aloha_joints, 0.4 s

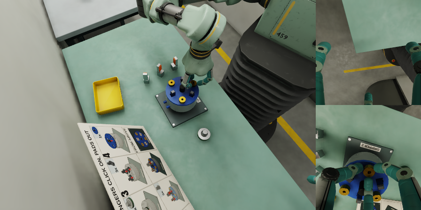R joints 88 41 -70 122 -132 136 155, 406 -175 131, 0 0 -100, 55 83 0, 24, tips 0 -20 146, 17 10 146, -17 10 146. L joints 121 50 -105 95 -111 120 -86, 487 304 217, 0 0 -100, 0 -100 0, 142, tips 0 82 147, 71 -41 147, -71 -41 147. Torso joints 280. Base. Camera 731 3 689, -28 -34 -90, -68 73 -6
[2.107, 0.865, -1.829, 1.667, -1.931, 2.093, -1.505, 1.00, 0.000, 0.082, 0.147, 0.071, -0.041, 0.147, -0.071, -0.041, 0.147, 1.536, 0.712, -1.219, 2.129, -2.311, 2.369, 2.702, 0.17, 0.000, -0.020, 0.146, 0.017, 0.010, 0.146, -0.017, 0.010, 0.146, 0.280, 0.000, 0.000, 0.000]

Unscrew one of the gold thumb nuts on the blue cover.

[2.107, 0.865, -1.829, 1.666, -1.931, 2.093, -1.505, 1.00, 0.000, 0.082, 0.147, 0.071, -0.041, 0.147, -0.071, -0.041, 0.147, 1.560, 0.716, -1.253, 2.123, -2.275, 2.325, 2.520, 0.13, 0.000, -0.014, 0.146, 0.012, 0.008, 0.146, -0.018, 0.010, 0.146, 0.280, 0.000, 0.000, 0.000]
